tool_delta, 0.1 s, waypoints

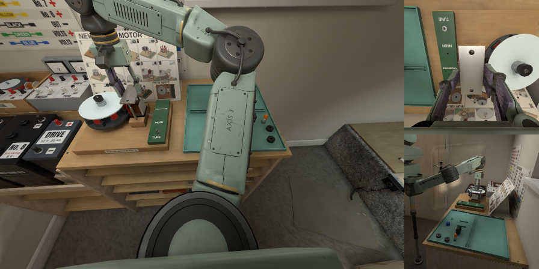R -257 297 439, 0 100 0, -100 0 -6, 49. Base. Head -3 52. Camera 468, 0 78 62, 100 0 0

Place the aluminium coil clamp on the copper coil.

R502500512500500499489 B500501500 E501499
